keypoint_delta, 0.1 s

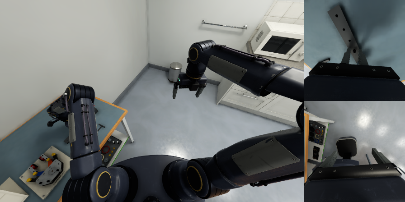R 173 403 361, 0 100 0, 100 0 8, 110. L -553 738 351, 0 100 0, -58 0 82, 24. Base. Camera 774, 0 78 63, 100 0 0

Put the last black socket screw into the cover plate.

R500500500 L501504501
